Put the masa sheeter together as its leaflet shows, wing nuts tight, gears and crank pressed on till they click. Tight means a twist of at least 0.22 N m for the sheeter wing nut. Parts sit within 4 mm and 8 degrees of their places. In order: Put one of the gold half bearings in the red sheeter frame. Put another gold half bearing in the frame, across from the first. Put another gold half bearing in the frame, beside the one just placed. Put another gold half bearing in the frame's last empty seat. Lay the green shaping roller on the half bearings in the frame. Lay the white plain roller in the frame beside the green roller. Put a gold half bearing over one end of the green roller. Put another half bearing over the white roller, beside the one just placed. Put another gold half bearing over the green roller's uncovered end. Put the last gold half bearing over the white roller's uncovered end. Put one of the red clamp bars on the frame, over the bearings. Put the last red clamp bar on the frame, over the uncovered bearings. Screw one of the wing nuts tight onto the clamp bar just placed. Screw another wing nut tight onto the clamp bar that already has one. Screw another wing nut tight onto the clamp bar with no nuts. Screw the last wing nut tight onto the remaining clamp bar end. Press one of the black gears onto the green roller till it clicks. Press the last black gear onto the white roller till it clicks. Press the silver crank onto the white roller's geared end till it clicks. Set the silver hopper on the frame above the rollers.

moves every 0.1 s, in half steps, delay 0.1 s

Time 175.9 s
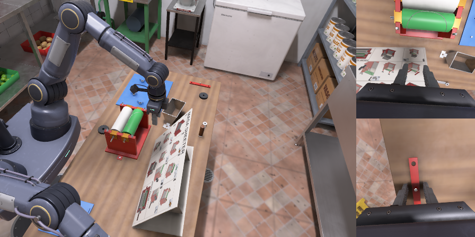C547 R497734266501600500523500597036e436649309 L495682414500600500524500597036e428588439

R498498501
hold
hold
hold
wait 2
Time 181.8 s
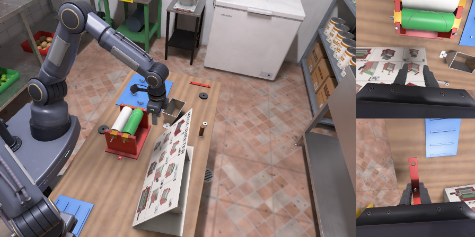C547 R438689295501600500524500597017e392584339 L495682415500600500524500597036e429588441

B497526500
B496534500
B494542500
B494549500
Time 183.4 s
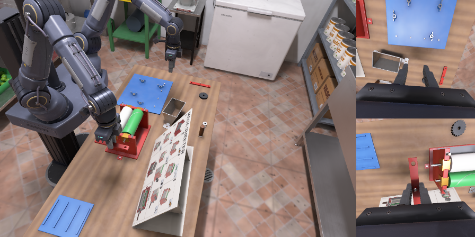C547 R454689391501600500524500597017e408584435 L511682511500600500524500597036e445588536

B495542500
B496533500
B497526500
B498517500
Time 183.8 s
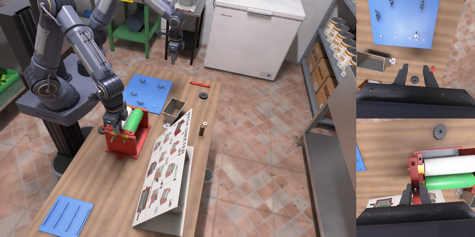C547 R457689406501600500524500597017e411584450 L514682526500600500524500597036e447588551

B499508500
hold
hold
hold
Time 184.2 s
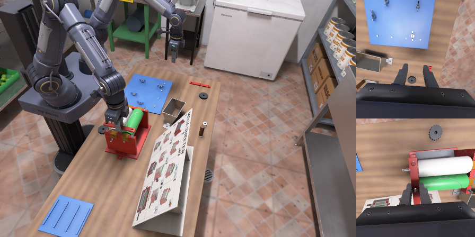C547 R457689408501600500524500597017e411584452 L514682528500600500524500597036e448588553

hold
hold
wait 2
R496500501
R494504501
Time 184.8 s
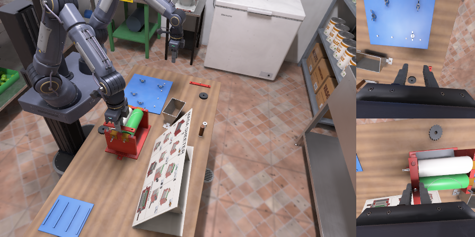C547 R457689408501600500524500597017e411584452 L514682528500600500524500597036e448588553

R494506501
R496506501
R498508501
R498508500
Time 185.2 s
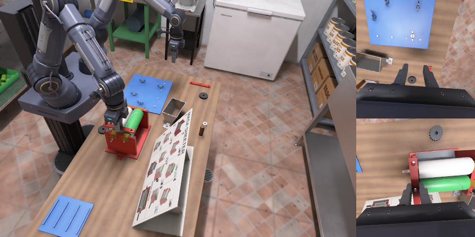C547 R456691408501600500524500597017e412584452 L514682528500600500524500597036e448588553

R498508500
R498508500
R498508500
R498508500
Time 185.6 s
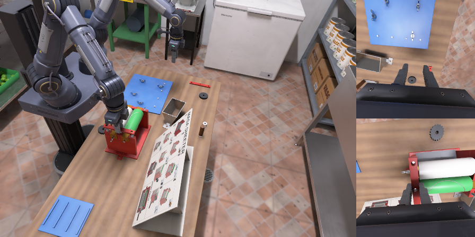C547 R456693408501600500524500597017e413585451 L514682528500600500524500597036e448588553

R498508501
R498508501
R498508501
R498508500
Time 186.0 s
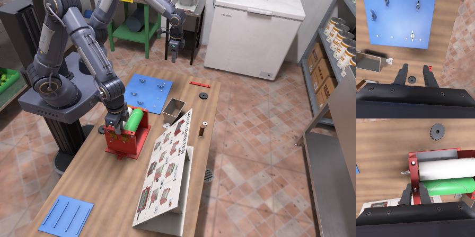C547 R456695408501600500524500597017e414585451 L514682528500600500524500597036e448588553

R498508500
R498508500
R498508501
R498508501
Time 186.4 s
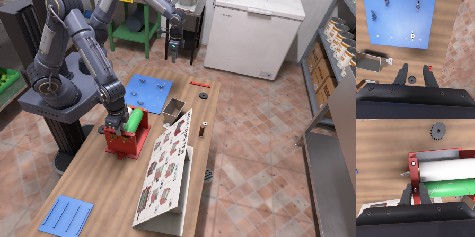C547 R456698408500600500524500597017e416586450 L514682528500600500524500597036e448588553

R498508500
R498508500
R498506500
R498498500
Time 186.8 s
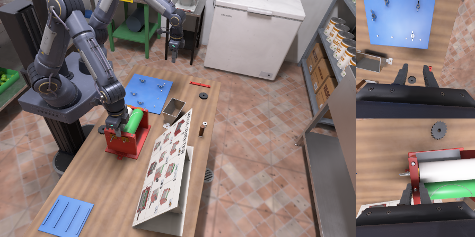C547 R456699408501600500524500597017e417586449 L514682528500600500524500597036e448588553

hold
hold
hold
hold
hold
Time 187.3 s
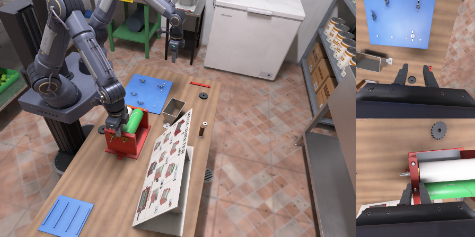C547 R456699408501600500524500597017e416586450 L514682528500600500524500597036e448588553

R498498501500500500515
R498498501500500500508
hold
hold
hold
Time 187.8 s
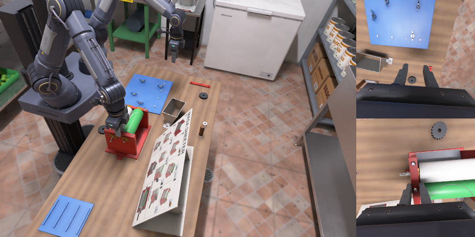C547 R456699408501600500524500597032e416586450 L514682528500600500524500597036e448588553

R500500502
hold
hold
R498490500 L503504503
R499478498 L511508505
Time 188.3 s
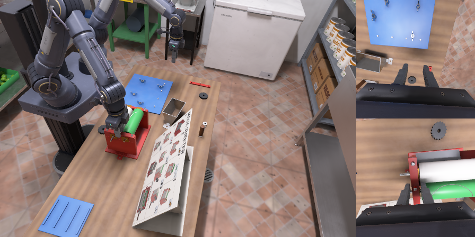C547 R456699408500600500524500597025e416586450 L514682528500600500524500597036e448589553

R495468495 L521514507
R492464490500500500540 L526520510
R484466480504496499540 L530526511
R477474468511492498540 L534528512
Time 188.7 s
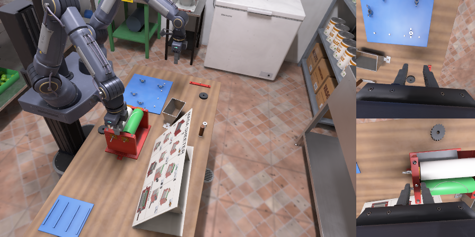C547 R455692406501600500524500597025e411584448 L519686530500600500524500597036e453592552

R469484456513492499540 L536528513
R467490451513492499536 L536528513
R467492451513492499500 L536528515
R467492451513490499500e501506455 L536528513
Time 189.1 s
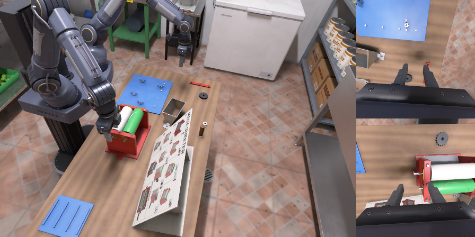C547 R449689397501600510517490598072e407583437 L527692533500600500524500597036e461598551

R464494452513490499500e504510458 L536528513
R465494450513492499500 L536530515
R465492450513492499500 L536528515
R465490450513490499500 L536528515
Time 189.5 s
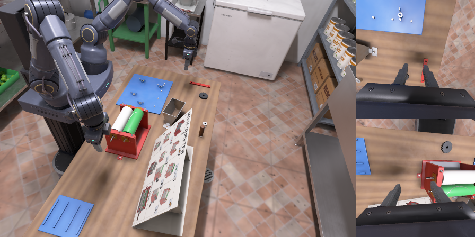C547 R442688386501598519511481598072e407585427 L535699536500600500524500597036e468605550

R465490450513490499500 L536528513
R467492451513492499500 L536528515
R465492450513492499500 L536528515
R465492450513492499500 L536528513
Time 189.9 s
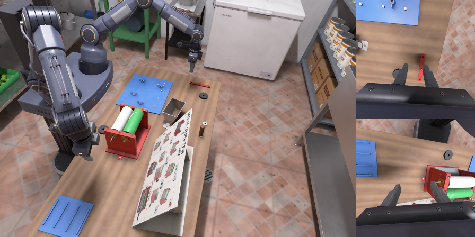C547 R435686375500596529504471596072e408589418 L544705539500600500524500597036e474613550

R467492451513492499500e518530457 L534528512
R465492450513490499500e519534455 L536528515
R469492458511492498500e514530458 L532524512
R477494468509494498500 L524518510
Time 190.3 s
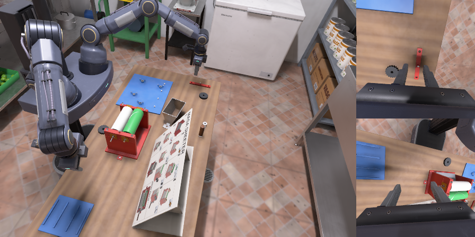C547 R428684364498592538497462592072e411595409 L552711541500600500524500597036e480623549

R481496477506496499500 L519514509
R487498485504496501500 L511508505
R492496492502498500500 L505504503
L501500502500500500500
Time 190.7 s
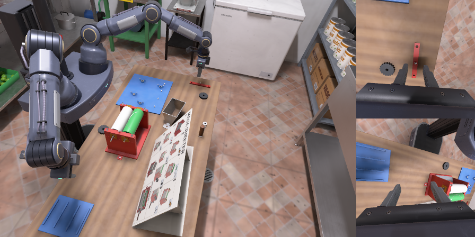C547 R425684359497591542494458590072e412598405 L555714542500600500524500597036e482627549

hold
L498498501
hold
hold
R500500502
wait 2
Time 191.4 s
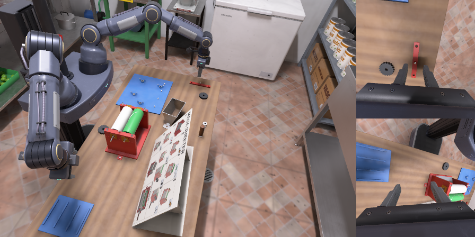C547 R425684359497591542494458590072e412598405 L555714543500600500524500597036e482627549

hold
L500504502
L504512501
L507522498
L507528498
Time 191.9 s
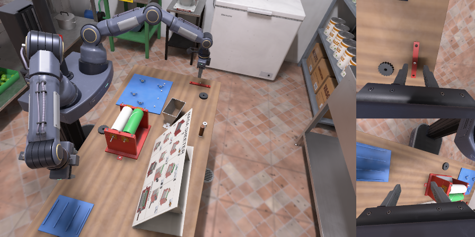C547 R425684359497591542494458590072e412598405 L556717542500600500524500597036e483630549

L509534498
L511536498
L507538498
L504536499
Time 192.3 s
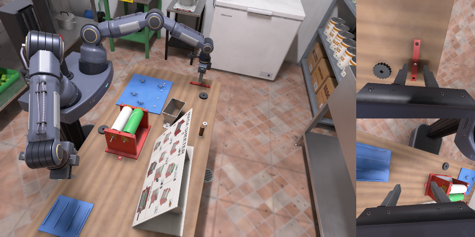C547 R425684359497591542494458590072e412598405 L559725542500600500524500597036e486637548

L502534500
L500528500
L498518500
L498512500
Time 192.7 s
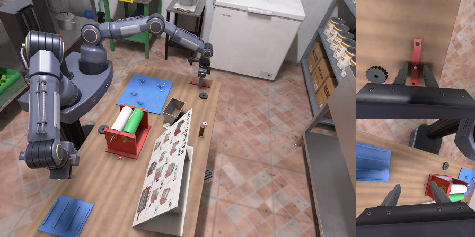C547 R425684359497591542494458590072e412598405 L559731542500600500524500597036e487642547

L498506501
hold
L498498501
hold
hold
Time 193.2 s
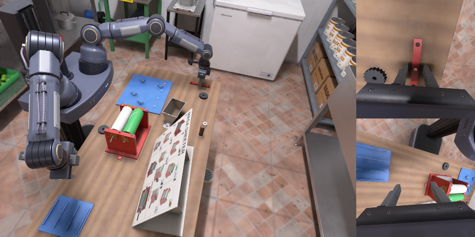C547 R425684359497591542494458590072e412598405 L559732542500600500524500597036e487643547

L498500501
L498502501
L498504501
L498504501
L498504501
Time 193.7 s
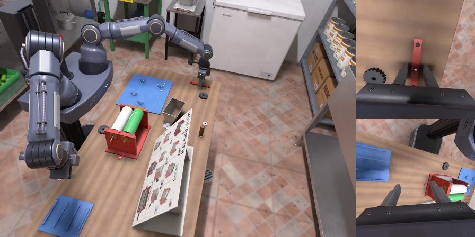C547 R425684359497591542494458590072e412598405 L559733542500600500524500597036e487643548

L498504500
L498504500
L498504501
L498504501
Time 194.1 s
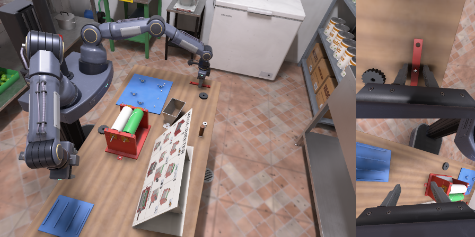C547 R425684359497591542494458590072e412598405 L559734542500600500524500597036e487644547

L498504501
L498498501
hold
hold
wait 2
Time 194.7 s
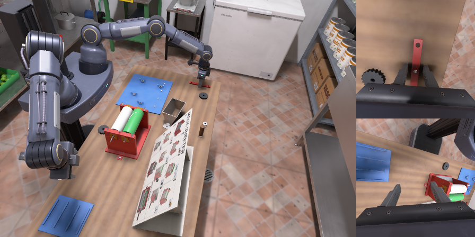C547 R425684359497591542494458590072e412598405 L559734542500600500524500597036e487644547

hold
L500498502500500500464
hold
L498500501
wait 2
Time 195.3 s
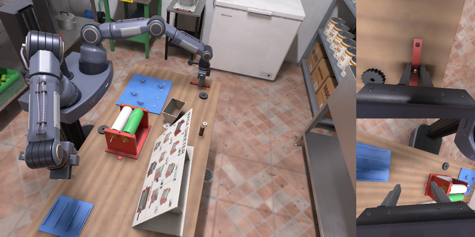C547 R425684359497591542494458590072e412598405 L559734542500600500524500597018e487644547

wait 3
L496488499
L494474499
L492456498
L489448495
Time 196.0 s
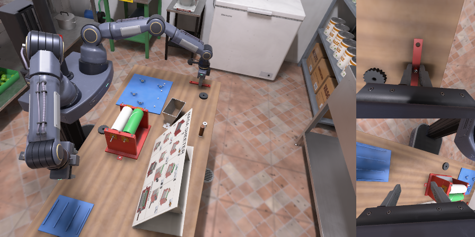C547 R425684359497591542494458590072e412598405 L559731541500600500524500597017e486640548

L482446488
L472448481
L463454473
L456462469
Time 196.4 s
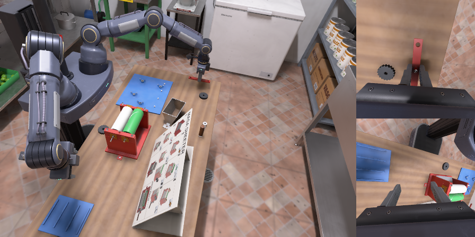C547 R425684359497591542494458590072e412598405 L554720538500600500524500597017e482627547

L453466464
L453466464
L453466464
L452464462
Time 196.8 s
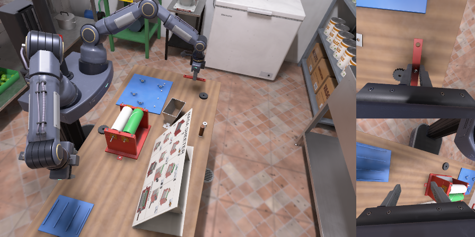C547 R425684359497591542494458590072e412598405 L545713530500600500524500597017e476615544

L452466460
L452468462
L452468462
L454466462
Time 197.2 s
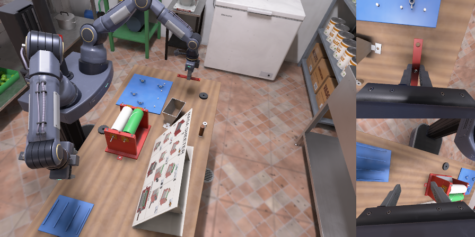C547 R425684359497591542494458590072e412598405 L535706521500600500524500597017e469606542

L454466460
L454466462
L453468464
L451468464
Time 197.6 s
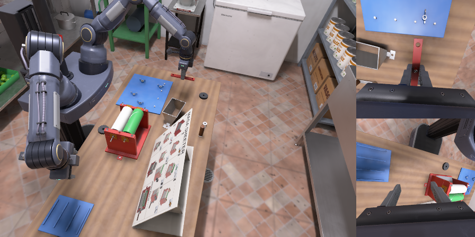C547 R425684359497591542494458590072e412598405 L525699512500600500524500597017e462599539

L452472462
L452478460
L451484455
L450490453
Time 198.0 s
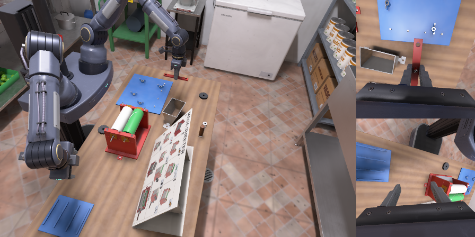C547 R425684359497591542494458590072e412598405 L515694503500600501524499597017e456594537

L452494451
L452494451
L450492451
L450492453
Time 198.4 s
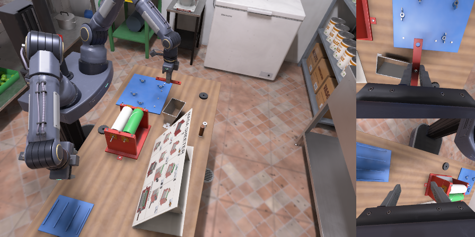C547 R425684359497591542494458590072e412598405 L504693492500600501524499597017e452591532

L452494453
L452494453
L452494453
L451494455
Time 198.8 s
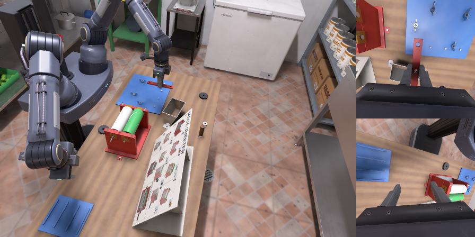C547 R425684359497591542494458590072e412598405 L494692481500600501524499597017e448590528

L450494453
L452492453
L452492453
L452492453
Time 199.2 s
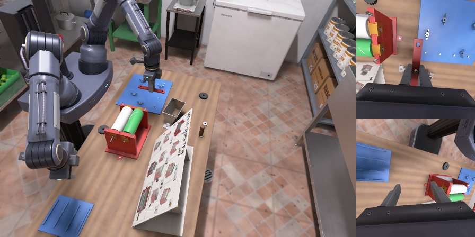C547 R425684359497591542494458590072e412598405 L484691471500600501524499597017e444589522

L453492454
L453494454
L454496452
L455496454
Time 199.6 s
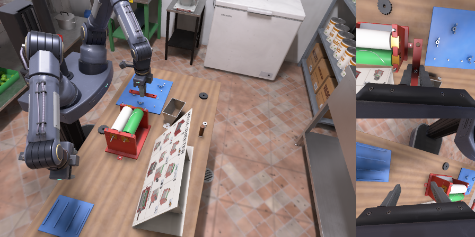C547 R425684359497591542494458590072e412598405 L474690460500600501524499597017e440589516

L461498458
L471502466
L483504475
L492506484
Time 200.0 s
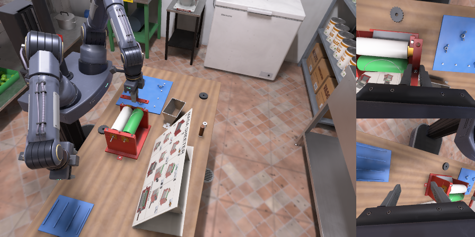C547 R425684359497591542494458590072e412598405 L467690451500600501524499597017e438591511

hold
L498500500
hold
hold
hold
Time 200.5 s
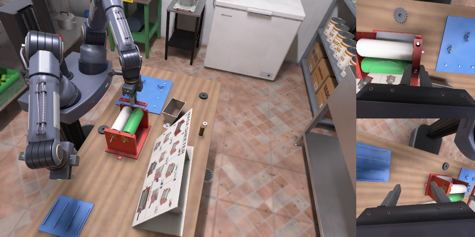C547 R425684359497591542494458590072e412598405 L466691449500600500524500597017e438591510

L501502502
L501506502
L501506504
L499506504
L499508504
